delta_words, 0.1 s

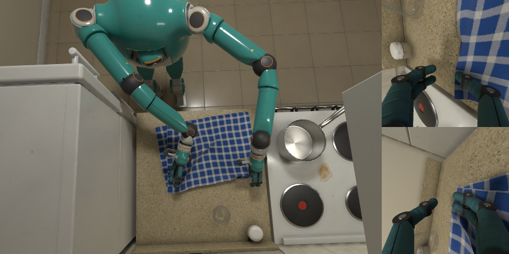R -81 1096 -30, -27 31 -91, -23 90 38, 28, tips 0 -23 146, 12 22 147, -12 22 147. L 265 1114 -18, 2 77 -63, -8 63 77, 35, tips 0 27 145, 12 -26 146, -12 -26 146. Camera 1152, -1 98 19, 100 1 0

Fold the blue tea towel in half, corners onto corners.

R right 5 up 13 near 12 tipnear 2 ccw 2 tipright 1 open 1t500500500i500501500m500500500 L left 1 up 12 near 16 tipnear 1 ccw 1 tipleft 1 open 1t500500500i500499500m500499500
